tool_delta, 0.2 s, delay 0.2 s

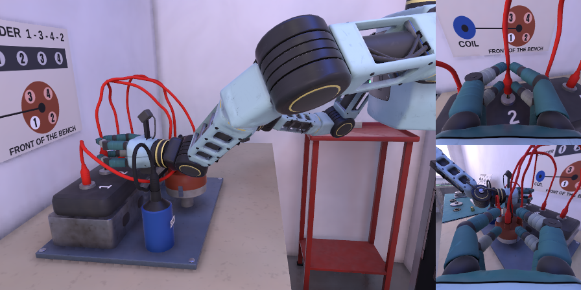R -1 183 770, -69 1 -72, -72 -4 69, 24, tips 18 -20 131, 19 20 131, -19 20 131, -19 -20 131. L -257 188 650, -94 0 35, 35 2 94, 3, tips 19 9 132, 19 -10 133, -19 -14 131, -19 12 131. Base. Camera 366, -1 28 96, 100 2 0

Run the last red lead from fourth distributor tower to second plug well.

R500500500500500500499t500500500i500500500m500500500r500500500 L494500500500501500497t500485494i500521490m500518493r500485494 B500500500
